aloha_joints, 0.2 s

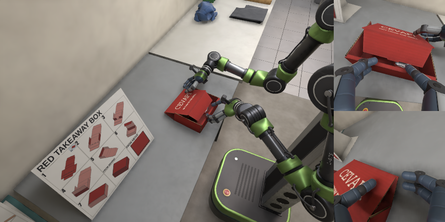R joints 8 4 90 76 -89 54, 577 -95 29, 52 55 -65, 37 -84 -41, 49, tips 0 -34 130, 12 32 131, -12 32 130. L joints -39 -32 132 14 -38 108, 388 29 74, 75 -4 -66, 2 -100 9, 67, tips 0 44 145, 12 -33 145, -12 -47 147. Torso joints 564. Base. Camera 305 713 847, 28 -58 -76, -90 -43 0
[-0.683, -0.556, 2.309, 0.240, -0.666, 1.885, 0.53, 0.000, 0.044, 0.145, 0.012, -0.033, 0.145, -0.012, -0.047, 0.147, 0.137, 0.075, 1.574, 1.332, -1.555, 0.937, 0.39, 0.000, -0.034, 0.130, 0.012, 0.032, 0.131, -0.012, 0.032, 0.130, 0.564, 0.000, 0.000, 0.000]

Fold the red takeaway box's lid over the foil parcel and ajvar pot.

[-0.678, -0.557, 2.296, 0.252, -0.667, 1.886, 0.62, 0.000, 0.048, 0.146, 0.012, -0.047, 0.146, -0.012, -0.047, 0.147, 0.136, 0.081, 1.566, 1.328, -1.559, 0.932, 0.37, 0.000, -0.033, 0.130, 0.012, 0.032, 0.130, -0.012, 0.032, 0.130, 0.563, 0.000, 0.000, 0.000]
